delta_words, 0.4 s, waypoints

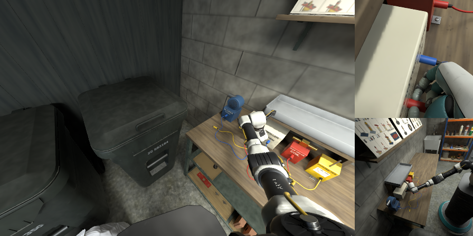R 549 634 519, 18 79 59, 51 44 -74, 2, tips 16 34 106, 19 57 108, 6 45 63, -10 43 56, -22 42 51. Base. Camera 676, 1 68 73, 100 -1 0

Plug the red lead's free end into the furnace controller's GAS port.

R left 4 near 3 ccw 1 close 1t505511495i502488493m500499501r500499500l501499500
